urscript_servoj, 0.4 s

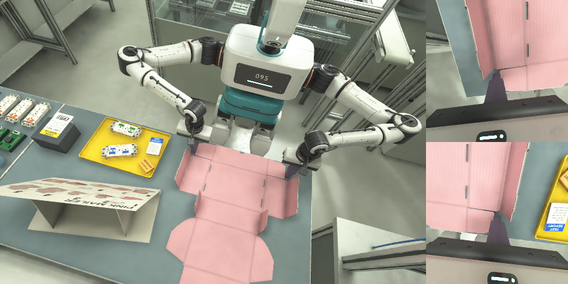R joints 101 50 -104 123 93 -82 71, 372 -193 867, 0 -1 -100, 2 -100 1, 0. L joints 96 57 -98 125 91 -86 69, 366 221 866, 0 1 -100, 2 -100 -1, 0. Torso joints 306. Base. Camera 837 -46 1701, -53 -8 -84, -27 96 8
servoj([1.7684, 0.8745, -1.8155, 2.1464, 1.6265, -1.4340, 1.2361]) # right
rq_move(255) # right
servoj([1.6792, 0.9880, -1.7175, 2.1828, 1.5869, -1.4993, 1.2068]) # left
rq_move(255) # left
set_torso([0.306])
set_base([0.000, 0.000, 0.0000])

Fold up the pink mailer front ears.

servoj([1.8337, 0.8174, -1.7381, 2.1216, 1.7387, -1.5012, 1.2642]) # right
servoj([1.7572, 0.9269, -1.6499, 2.1642, 1.7058, -1.5662, 1.2476]) # left
set_base([0.000, 0.000, -0.0003])
